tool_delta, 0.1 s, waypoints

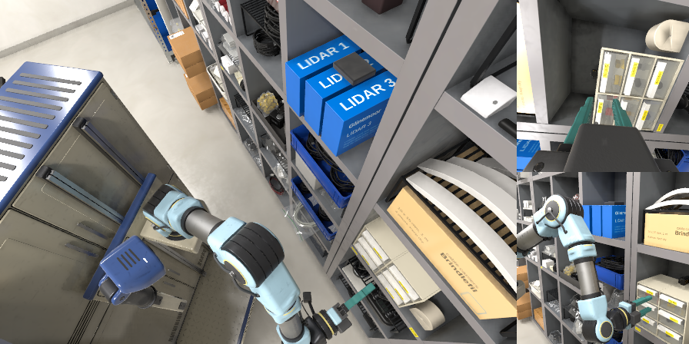R 204 892 107, 83 5 55, -2 100 -7, 34. Camera 1927, -10 87 49, 99 12 0

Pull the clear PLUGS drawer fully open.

R533512536505510506500
